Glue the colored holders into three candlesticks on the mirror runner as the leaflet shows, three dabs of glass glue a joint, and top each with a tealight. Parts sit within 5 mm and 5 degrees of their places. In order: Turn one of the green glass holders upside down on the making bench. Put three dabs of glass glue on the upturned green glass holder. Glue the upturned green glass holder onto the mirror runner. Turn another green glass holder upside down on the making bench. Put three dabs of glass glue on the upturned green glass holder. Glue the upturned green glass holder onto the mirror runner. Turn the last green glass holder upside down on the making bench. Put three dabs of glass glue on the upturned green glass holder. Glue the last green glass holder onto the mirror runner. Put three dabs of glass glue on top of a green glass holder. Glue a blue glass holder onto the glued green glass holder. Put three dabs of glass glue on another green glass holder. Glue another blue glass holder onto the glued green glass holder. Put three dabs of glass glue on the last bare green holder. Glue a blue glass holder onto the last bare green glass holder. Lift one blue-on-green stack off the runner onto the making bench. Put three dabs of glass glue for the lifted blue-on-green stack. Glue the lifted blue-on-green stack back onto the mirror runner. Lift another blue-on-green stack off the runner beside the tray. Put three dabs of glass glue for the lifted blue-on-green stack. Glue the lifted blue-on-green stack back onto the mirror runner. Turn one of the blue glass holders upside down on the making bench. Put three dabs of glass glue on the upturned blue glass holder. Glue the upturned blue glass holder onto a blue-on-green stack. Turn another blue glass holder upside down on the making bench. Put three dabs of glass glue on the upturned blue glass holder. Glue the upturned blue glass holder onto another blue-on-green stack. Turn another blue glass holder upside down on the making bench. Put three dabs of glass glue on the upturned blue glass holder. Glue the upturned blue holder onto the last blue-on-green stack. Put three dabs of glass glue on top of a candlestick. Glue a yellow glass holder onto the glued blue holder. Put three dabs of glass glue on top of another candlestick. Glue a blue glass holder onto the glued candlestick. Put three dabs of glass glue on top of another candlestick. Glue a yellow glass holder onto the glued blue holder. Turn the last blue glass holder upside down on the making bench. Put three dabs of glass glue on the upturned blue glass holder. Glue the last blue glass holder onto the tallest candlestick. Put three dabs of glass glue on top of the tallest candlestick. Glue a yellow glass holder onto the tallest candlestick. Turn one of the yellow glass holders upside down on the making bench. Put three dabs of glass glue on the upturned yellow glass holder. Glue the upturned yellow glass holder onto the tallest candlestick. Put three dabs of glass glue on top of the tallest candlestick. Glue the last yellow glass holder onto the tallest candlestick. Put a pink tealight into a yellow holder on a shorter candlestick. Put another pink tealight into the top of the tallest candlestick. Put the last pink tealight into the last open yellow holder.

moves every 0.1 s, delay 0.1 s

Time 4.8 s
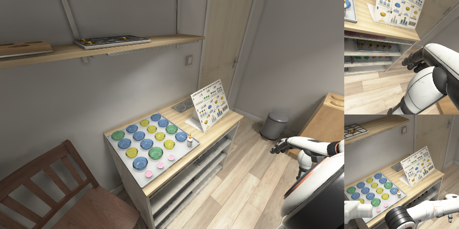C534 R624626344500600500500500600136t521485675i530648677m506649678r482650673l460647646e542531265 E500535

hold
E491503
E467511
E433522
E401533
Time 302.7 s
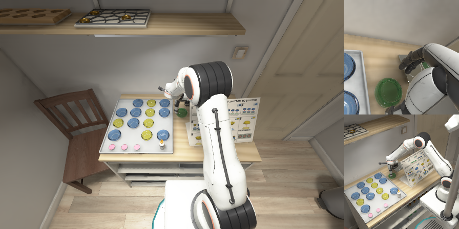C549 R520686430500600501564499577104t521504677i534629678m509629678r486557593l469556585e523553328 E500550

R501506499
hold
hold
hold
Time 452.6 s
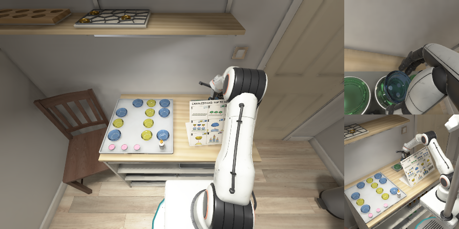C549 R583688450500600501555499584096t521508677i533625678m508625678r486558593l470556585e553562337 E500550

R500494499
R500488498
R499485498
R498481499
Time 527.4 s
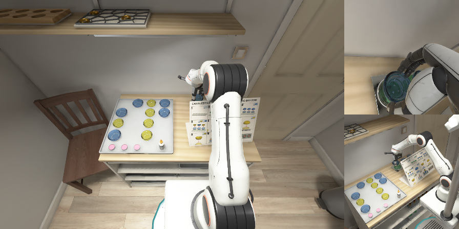C549 R551679449500600500564500577079t522515677i534616678m509615678r486560580l469559573e537557334 E500550

R505510500
R501508499
R500505499
hold
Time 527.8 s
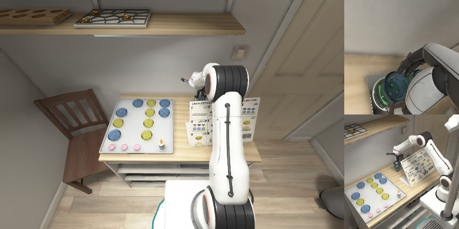C549 R555684449500600500564500577079t522515677i534616678m509615678r486560580l469559573e539559336 E500550

R500500499
hold
hold
hold
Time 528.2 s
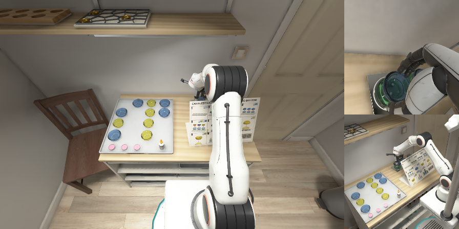C549 R555685449501600500564499577079t522515677i534616678m509615678r486560580l469559573e539560336 E500550

hold
hold
R500498498
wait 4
R500500499
R500501499
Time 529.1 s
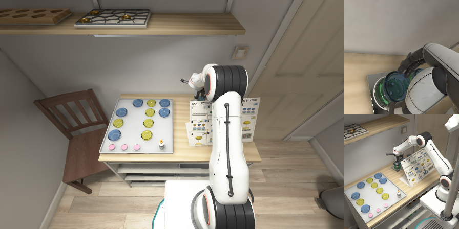C549 R555685449501600500564499577079t522515677i534616678m509615678r486560580l469559573e539560336 E500550

R500502499
R501501499
R501501498
R501501498
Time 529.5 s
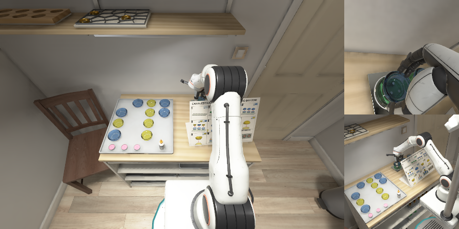C549 R555686449501600500564499577079t522515677i534616678m509615678r486560580l469559573e538560336 E500550

R500501499
R500501499
R500502500
R500499499
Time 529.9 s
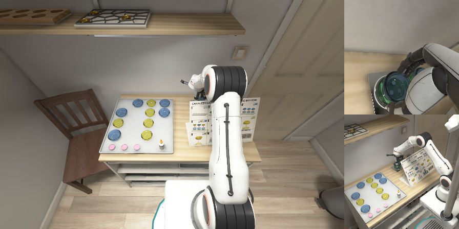C549 R555686449501600501564499577079t521515677i534615678m509615678r486560580l469559573e539561337 E500550

hold
hold
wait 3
R501499499500502500500
R501499500500504500500
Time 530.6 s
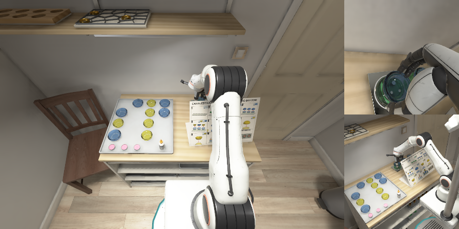C549 R555686449501600501564499577079t521515677i534615678m509615678r486560580l469559573e538560337 E500550

R500499500501505500500
R500499500501505500500
R500499499500505500500
R500499499500506500500
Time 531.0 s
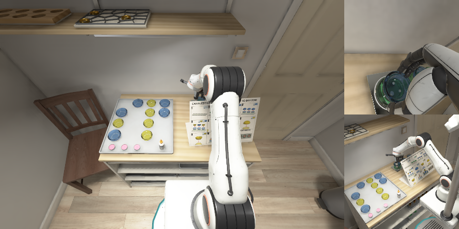C549 R555686449501600501569499573079t521515676i534615678m509615678r486560580l469559573e538561337 E500550

R500500499501505500500
R501500499501504500500
Rt504514499m500495499r500501499
hold
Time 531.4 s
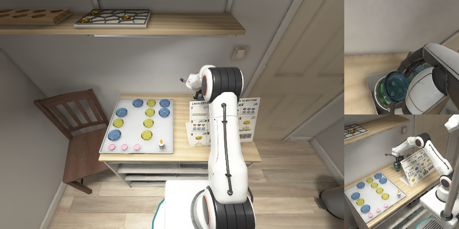C549 R555686449500600502574498568079t520515676i535615678m509615678r486560580l469559573e537562338 E500550

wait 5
Rt501507500i499496500m500497500
Rt500501500i500499500m500499500
Rt500499500i500501500m500501500
Rt500499500i500502500m500502500
Rt500498500i500503500m500503500
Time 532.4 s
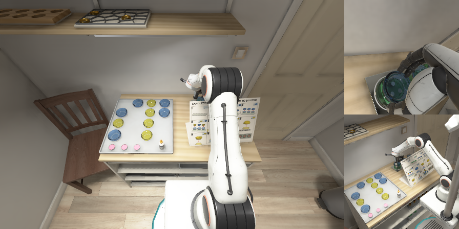C549 R555686449501600502574498567081t521513676i534616678m509616678r486561580l469559572e537562338 E500550

Rt500498500i500503500m500503500
Rt500493500i500507500m500508500r500497504l501498503
Rt500496500r500495505l501496505
Ri499504500r500498508l501497508
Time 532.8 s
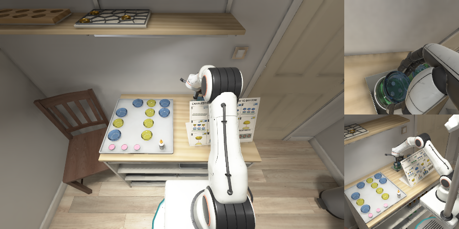C549 R555687449501600502574498567089t521510676i534621678m509621678r486560581l469559573e537562338 E500550

Rr500499505l500499505
Rr500500504l500500503
Rr500500503l500500503
Rr500500503
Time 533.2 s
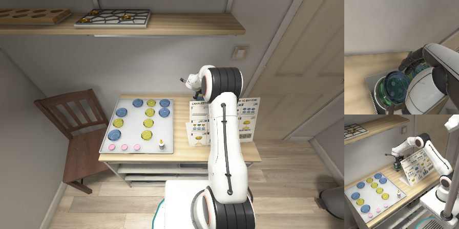C549 R555687449501600502574498567096t521507676i534625678m509625678r486557588l469556580e537562338 E500550

Rr500500503l501500503
Rr500500503
hold
Rl500500501
R500498499
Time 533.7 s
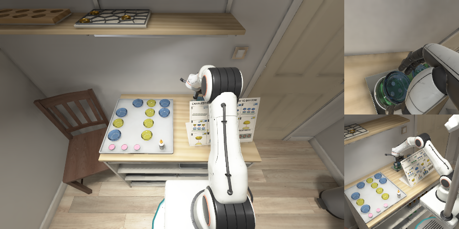C549 R555687449501600502574498567096t521507676i534625678m509625678r486557593l470556584e537562338 E500550

R500496499
R500492499
R500488499
R500484499
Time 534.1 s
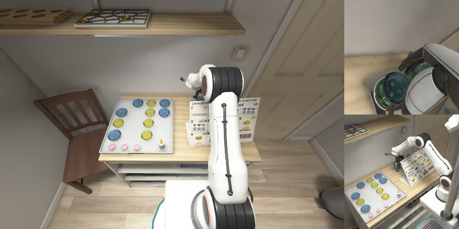C549 R555684449501600502574498567096t521507676i534625678m509625678r486557594l470556585e537562337 E500550

R502482499
R507483499499499500500
R515487499499498500500
R522491500500497501500
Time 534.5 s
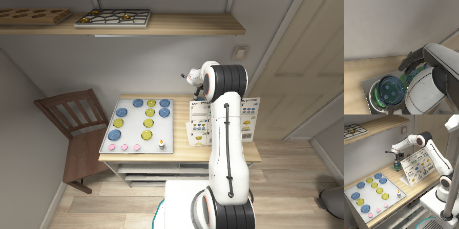C549 R557678449501600501574498568096t521507676i534625678m509625678r486557594l470556585e537558335 E500550

R527495500500496501500
R531498500499496500500
R534499501499495500500
R534501500500495500500
